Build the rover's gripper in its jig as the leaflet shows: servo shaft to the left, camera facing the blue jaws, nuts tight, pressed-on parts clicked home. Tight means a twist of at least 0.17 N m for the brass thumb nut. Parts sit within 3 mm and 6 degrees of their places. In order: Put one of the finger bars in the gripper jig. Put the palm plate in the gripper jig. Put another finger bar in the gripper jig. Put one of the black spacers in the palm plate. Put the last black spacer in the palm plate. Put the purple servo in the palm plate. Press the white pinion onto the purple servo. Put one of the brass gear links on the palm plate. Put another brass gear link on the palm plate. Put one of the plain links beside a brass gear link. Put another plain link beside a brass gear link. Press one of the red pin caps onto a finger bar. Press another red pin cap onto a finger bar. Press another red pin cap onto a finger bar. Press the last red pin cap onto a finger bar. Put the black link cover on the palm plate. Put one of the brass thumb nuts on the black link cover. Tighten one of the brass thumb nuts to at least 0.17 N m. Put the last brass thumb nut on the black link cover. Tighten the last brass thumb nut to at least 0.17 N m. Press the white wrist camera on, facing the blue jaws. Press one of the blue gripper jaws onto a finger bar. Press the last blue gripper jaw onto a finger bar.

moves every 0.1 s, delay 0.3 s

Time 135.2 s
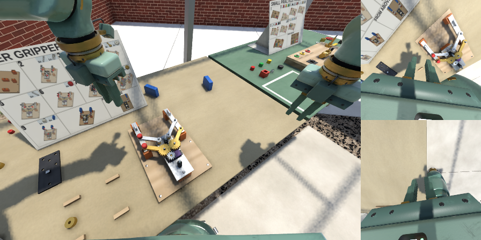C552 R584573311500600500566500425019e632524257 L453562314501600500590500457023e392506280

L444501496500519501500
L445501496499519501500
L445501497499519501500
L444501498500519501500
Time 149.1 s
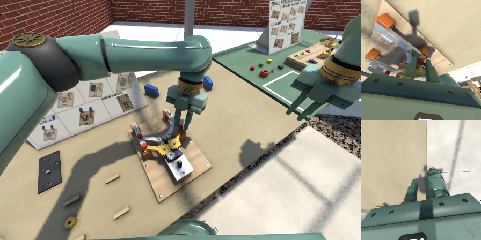C552 R584573311500600500566500425019e632524257 L501590313484594470588500452023e443530305

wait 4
L499500499
hold
hold
hold
L500487499
L497475498
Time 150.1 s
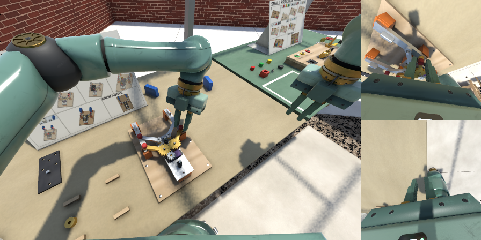C552 R584573311500600500566500425019e632524257 L501590313484594470587500452023e443530305

L481475495501500499500e478485498
L462483492502500498500e456489496
L451491491503500498500e447494493
L447497489503500499500e444499489
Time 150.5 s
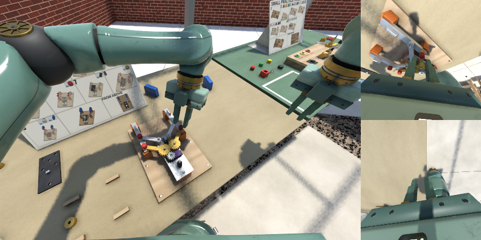C552 R584573311500600500566500425019e632524257 L500584312484594470587500451023e442526304

L447500488503500499500
L447500489503500499500
L446499490503500499500
L444499489502500499500
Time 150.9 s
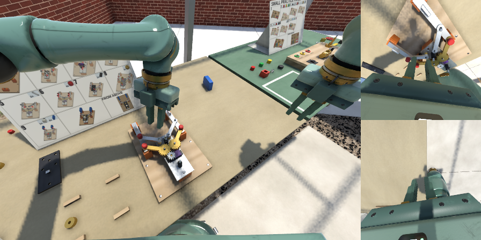C552 R584572311500600500566500425019e632524257 L479580308487596475587500452023e420523301

L444499488502500499500
L445499488503500499500e452509461
L446498488503500499500e455511457
L447499489503500499500
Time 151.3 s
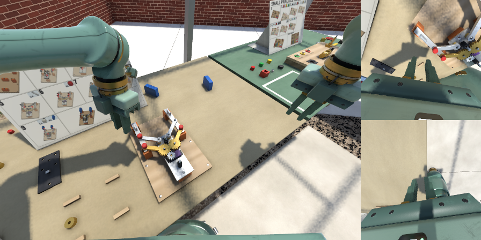C552 R584572311500600500566500425019e632524257 L455580304489597480588499452023e396524290

L448500489503500499500
L447500489503500499500
L445500489503500499500
L445501489503500499500
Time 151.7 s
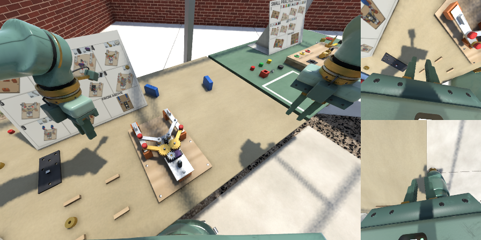C552 R584573311500600500566500425019e632524257 L432580300492599485588500452023e377528272

L446501489503500499500
L447501489503500499500
L446501489503500499500
L445501489503500499500
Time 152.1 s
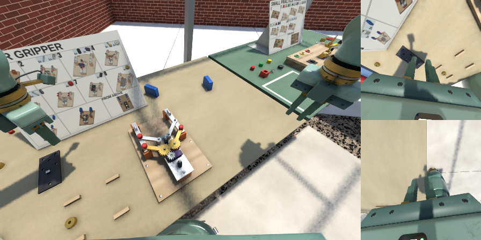C552 R584573311500600500566500425019e632524257 L408580295495599490588499452023e365533249

L445501491503500499500
L445501496503500499505
L446501503503500500500
L447500510503500500500
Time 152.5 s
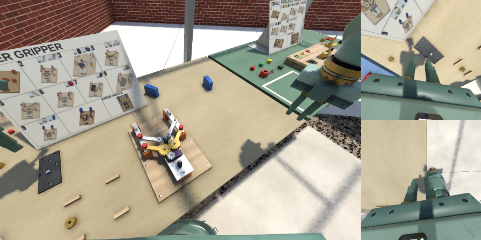C552 R584572311500600500566500425019e632524257 L385581291498600495588499452023e362537229

L449499519
L451499528501500500500
L457500536
L462501540501500501504
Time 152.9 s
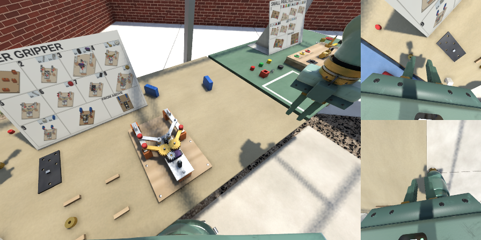C552 R584573311500600500566500425019e632524257 L362581294500600499588499452028e362538222

L466508540e506493545
L469518537501500502500
L476529528
L485539517
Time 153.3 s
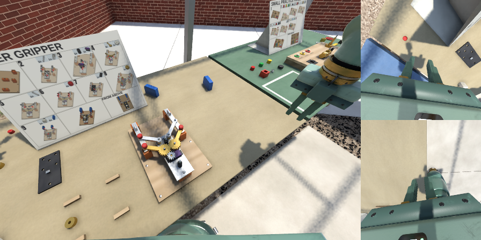C552 R584573311500600500566500425019e632524257 L345581309502600499587498451032e362536238

L492535508
L497526503501500501505
L500514501501500501500
L500504500501500501497
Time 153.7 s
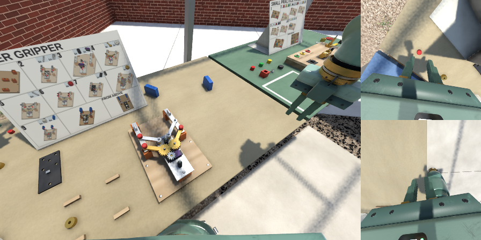C552 R584573311500600500566500425019e632524257 L336595320501600499587499451032e366536254

hold
hold
hold
hold
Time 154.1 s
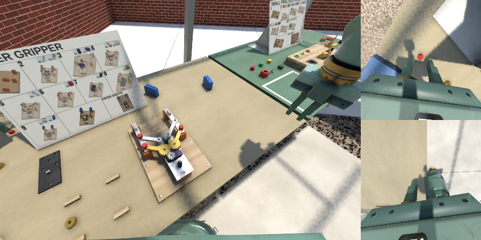C552 R584573311500600500566500425019e632524257 L336600320500600500587500451034e367539255

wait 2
L501500500
hold
L500499500
L500499500
hold
L500501500
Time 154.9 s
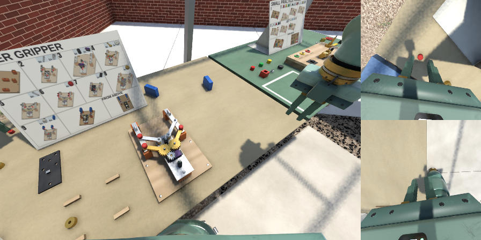C552 R584573311500600500566500425019e632524257 L336600321500600500587500451034e367539255

L500507500
L500514501499500500500
L500515501
L499513501
L499507500
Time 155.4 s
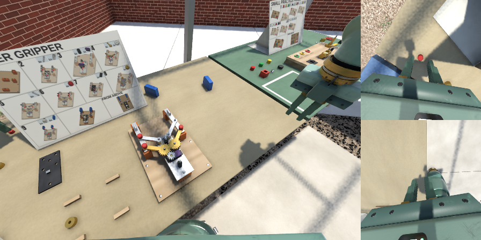C552 R584573311500600500566500425019e632524257 L336601321500600500587500451034e367539255

hold
hold
L500499500500500500472
hold
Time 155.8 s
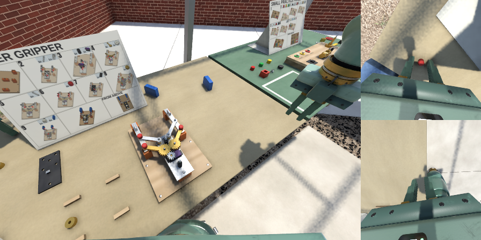C552 R584573311500600500566500425019e632524257 L336607321500600499587500451034e368541258

hold
hold
L501498499
L501491499
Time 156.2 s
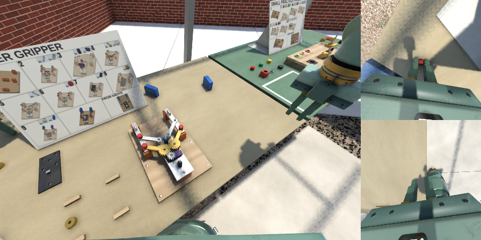C552 R584573311500600500566500425019e632524257 L336607321500600499587500451014e368541258

L500483499
L500482499
L500486500
L500492500
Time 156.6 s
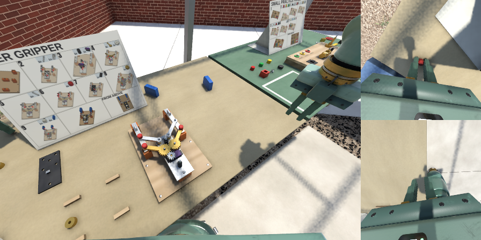C552 R584573311500600500566500425019e632524257 L336604321500600499587500451014e368540257

hold
hold
hold
L501484498
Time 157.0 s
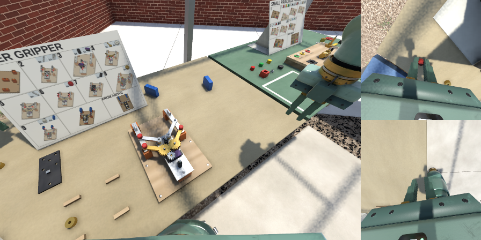C552 R584573311500600500566500425019e632524257 L336599321500600499587500451014e367539256

L504468495500499500500
L511461486
L518464477500499500500
L525474467500498499500
L530487461
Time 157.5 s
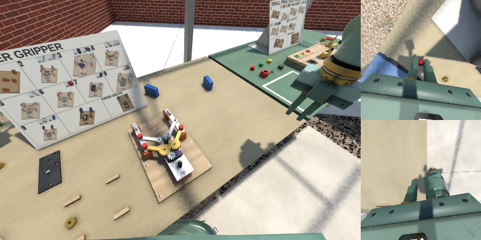C552 R584573311500600500566500425019e632524257 L337593320500600500588500452014e367537254

L535495459499498499500
L539499462499497499500
L543501469499497498500e499507469
L547501476499498498500e500506479
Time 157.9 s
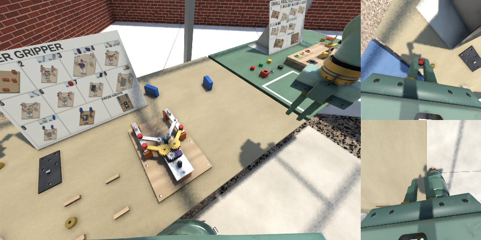C552 R584573311500600500566500425019e632524257 L347581308499600501589501454014e362536237

L551500485499498499500e500503490
L554499492499497499500e499499501
L554500499e499497513
L553500506499498498500
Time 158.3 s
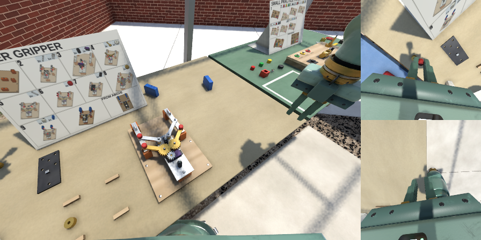C552 R584572311500600500566500425019e633524257 L367581293499600501590501457014e362538221

L552500510499497499500
L552500512500497499500
L553500512500498499500
L553500512500498499500e507489544
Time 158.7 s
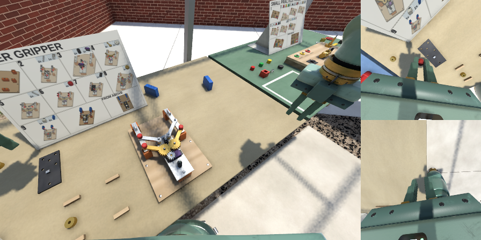C552 R584572311500600500566500425019e632524257 L390581294499600500592501461014e362536230

L553500513500498499500e512488547
L553499514500498499500
L553499514500498499500
L552498515501498499500
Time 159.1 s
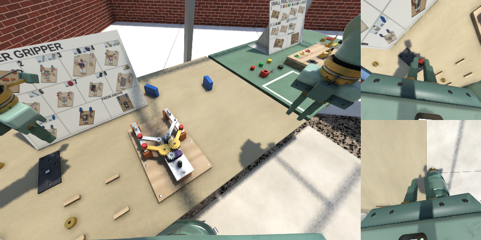C552 R584572311500600500566500425019e632524257 L410581298499600499593501464014e364534244

L552498515501498499500
L553499514500498499500
L552501514500498499500
L551502515500498499500
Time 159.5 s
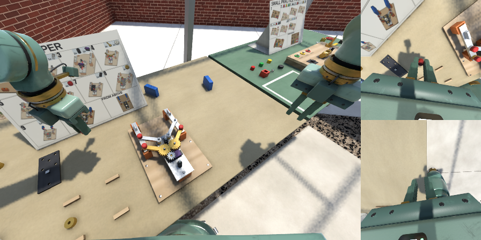C552 R584572311500600500566500425019e632524257 L432580304499600500594501467014e372529265

L552502514501498499500
L553500514501497499500
L552500514
L551500514500498499500
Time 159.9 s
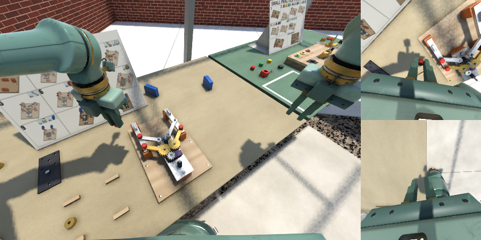C552 R584572311500600500566500425019e632524257 L455581311499600499595501470014e388525284

L549501513500498499500
L546501512501498499500
L540503510501498499500e536506512
L532506509
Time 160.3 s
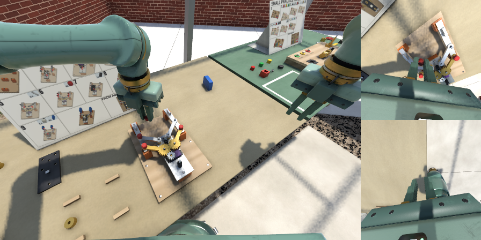C552 R584572311500600500566500425019e632524257 L477581317499600499596501473014e408522297

L519512505
L507516502
L501511500
hold
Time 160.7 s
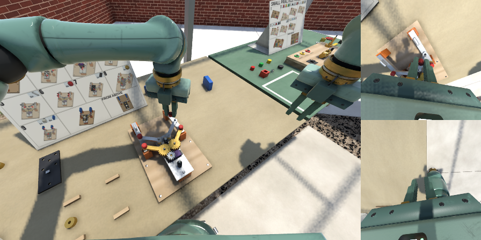C552 R584573311500600500566500425019e632524257 L494583321499600499597500476014e425524303

hold
hold
L500501499
L501502499500499499500
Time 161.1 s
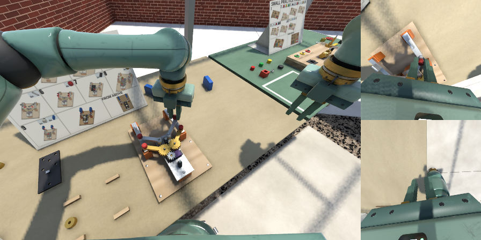C552 R584573311500600500566500425019e632524257 L496587322500600500597500476014e426527303

L501503499
L500504500
L499505500
L499506500
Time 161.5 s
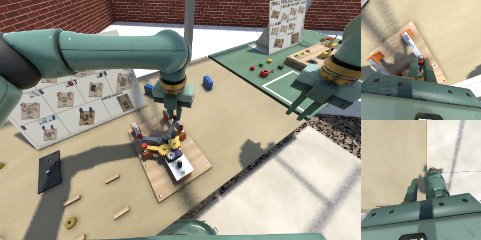C552 R584573311500600500566500425019e632524257 L496588322501600500597499476014e426527303

hold
L500501499
hold
hold
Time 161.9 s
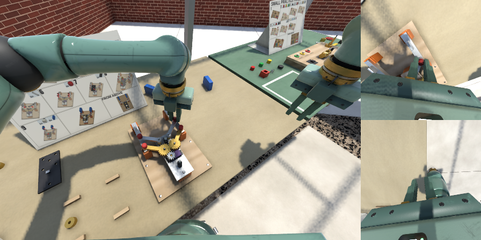C552 R584573311500600500566500425019e632524257 L496590322501600500597499476014e426529303

L500503500
L500504500
L500506500
L500508500
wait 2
L501505499
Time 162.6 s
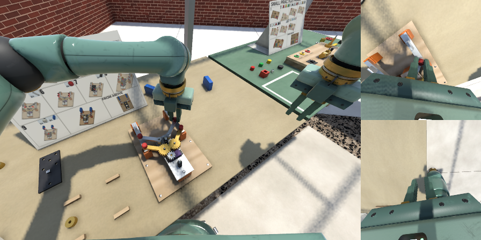C552 R584573311500600500566500425019e632524257 L496590322501600500597499476014e426529304

L501502499
L500499499
L500497499
hold
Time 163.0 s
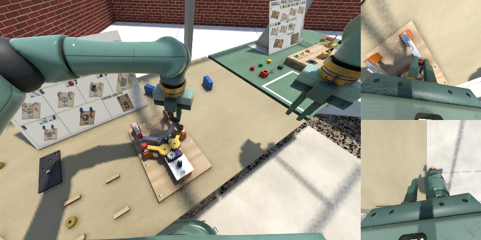C552 R584573311500600500566500425019e632525257 L496590322501600500597499476014e426529304

hold
hold
L500501500
L500502500500500500515
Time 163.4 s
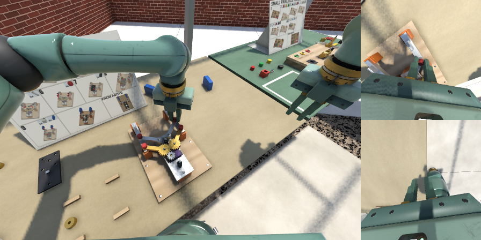C552 R584572311500600500566500425019e632524257 L496590322501600500597499476014e426529303

L500502499500500500509
hold
hold
hold
